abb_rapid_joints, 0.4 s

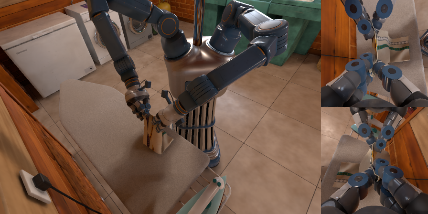R joints 72 32 43 132 -50 -19 35, 463 -284 1077, 76 33 -57, 62 -62 47, 0, tips 0 -4 116, 20 7 119, -20 5 118. L joints 1 80 55 69 -47 49 -5, 523 -222 1077, -7 -64 -76, -62 63 -47, 0, tips 0 6 117, 17 -8 120, -17 -9 120. Torso joints 313. Camera 911 -173 1586, -68 -7 -73, 1 100 -10
T_ROB_R: MoveAbsJ [71.6,31.9,42.8,132.1,-50.0,-18.9,34.9], vmax, fine, tool0;
T_ROB_R: g_MoveTo 0.0;
T_ROB_R: Set_thumb [0.0,-4.1,116.0];
T_ROB_R: Set_index [19.6,6.6,118.9];
T_ROB_R: Set_middle [-19.9,5.2,118.2];
T_ROB_L: MoveAbsJ [1.4,79.7,54.8,68.8,-46.7,48.8,-5.0], vmax, fine, tool0;
T_ROB_L: g_MoveTo 0.0;
T_ROB_L: Set_thumb [0.0,5.6,116.5];
T_ROB_L: Set_index [17.4,-8.4,119.8];
T_ROB_L: Set_middle [-16.8,-9.5,120.1];
Set_torso [313.2];

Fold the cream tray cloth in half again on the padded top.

T_ROB_R: MoveAbsJ [67.9,37.7,36.6,127.8,-49.0,-22.9,27.9], vmax, fine, tool0;
T_ROB_R: g_MoveTo 0.4;
T_ROB_R: Set_thumb [0.0,12.6,102.2];
T_ROB_R: Set_index [15.3,-9.9,109.1];
T_ROB_R: Set_middle [-15.6,-9.3,109.4];
T_ROB_L: MoveAbsJ [0.6,85.0,54.6,63.8,-47.5,45.4,-9.8], vmax, fine, tool0;
T_ROB_L: Set_thumb [0.0,-3.6,110.5];
T_ROB_L: Set_index [15.4,-0.9,116.3];
T_ROB_L: Set_middle [-15.2,-2.2,116.6];
